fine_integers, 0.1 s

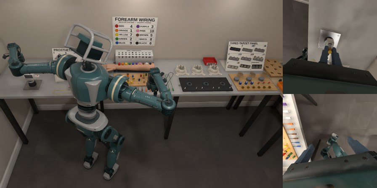R 290 -343 1023, 0 0 -100, -71 -70 0, 110. L 33 730 984, 0 0 -100, 85 53 -1, 12. Base. Camera -762 -723 2120, 65 29 -71, 46 -89 6
28998,-34334,102268,28967,-12124,10,11000,3282,73008,98426,-15294,-27424,88,1245,0,0,0

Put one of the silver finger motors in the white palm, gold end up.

28981,-34361,102287,28967,-12124,9,11000,3226,73028,97929,-15294,-27425,79,0,0,1,0
